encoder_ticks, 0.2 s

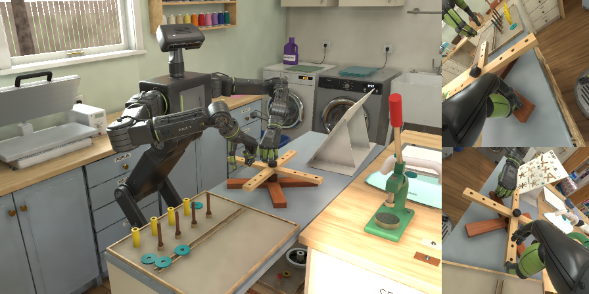R joints 89 59 -78 99 112 -71 -36, 469 -210 143, 0 0 -100, 28 96 0, 44, tips 15 17 124, 23 77 126, 7 76 125, -10 40 66, -21 39 59. L joints 84 47 -93 113 94 -49 -18, 411 69 32, 0 0 -100, -18 98 0, 0, tips 15 -58 117, 20 -41 121, 6 -43 121, -12 -50 121, -28 -53 110. Torso joints 402. Base. Camera 1088 -1209 663, -54 76 -36, 82 57 -2
3060,2720,1163,3171,3323,1242,1640,44,15,17,124,23,77,126,7,76,125,-10,40,66,-21,39,59,3005,2577,992,3330,3117,1491,1846,0,15,-58,117,20,-41,121,6,-43,121,-12,-50,121,-28,-53,110,402,0,0,2048

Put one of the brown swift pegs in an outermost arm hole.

3061,2764,1162,3202,3295,1266,1707,44,14,17,124,23,77,126,7,76,125,-10,40,66,-21,39,59,2999,2578,988,3327,3113,1494,1842,0,21,-80,102,18,-28,114,5,-40,118,-12,-52,122,-28,-54,110,402,0,0,2048
